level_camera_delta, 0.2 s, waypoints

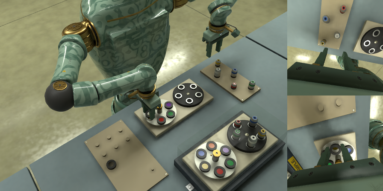R -49 846 667, 0 100 0, -58 0 81, 35. L 248 779 944, 0 100 0, -81 0 -59, 47. Camera 1764, -6 74 67, 100 8 0

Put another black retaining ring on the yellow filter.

R500506499500500500494 L499500499499499500500
